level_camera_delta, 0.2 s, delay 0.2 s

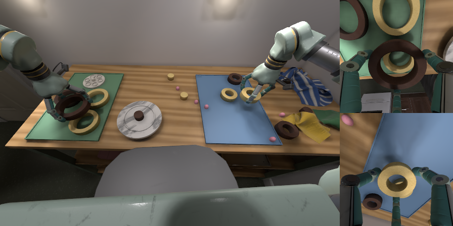R 377 416 408, 0 100 0, -100 0 4, 77, tips 0 -46 146, 41 24 147, -40 23 146. L -401 393 322, 0 100 0, 92 0 40, 118, tips 0 69 148, 57 -31 148, -59 -31 148. Base. Camera 510, 0 81 58, 100 0 0

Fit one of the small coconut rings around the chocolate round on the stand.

R384490477500500501485t500506499i491495499m509495499 L500500500500500500485t498482502i486510501m519517501 B500500500
